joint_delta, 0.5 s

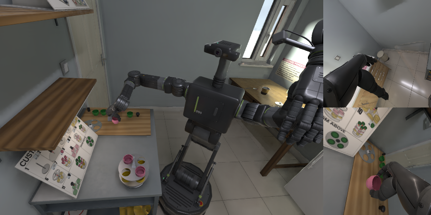R joints 73 81 -77 113 55 -115 99, 316 -515 137, -34 -6 -94, 18 -98 0, 29, tips 15 16 125, 15 74 125, 6 45 63, -10 42 56, -22 41 51. L joints 131 40 -66 80 87 -115 40, 420 243 580, 0 0 -100, -100 0 0, 96, tips 15 12 123, 21 -106 124, 4 -106 125, -13 -107 122, -28 -104 102. Torso joints 324. Base. Camera 823 132 783, -72 -42 -56, -55 83 9

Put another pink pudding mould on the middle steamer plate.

R767327216437627502626485t501511499i501490499m500499500r500500500l501499500 B500500500
